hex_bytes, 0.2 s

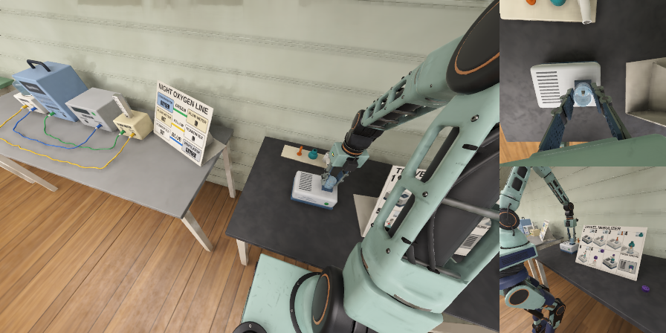R 323 584 386, 0 100 0, 100 0 -6, 38. Base. Camera 708, 0 79 62, 100 0 0

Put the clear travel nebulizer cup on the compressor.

80080080080080080097F800800800
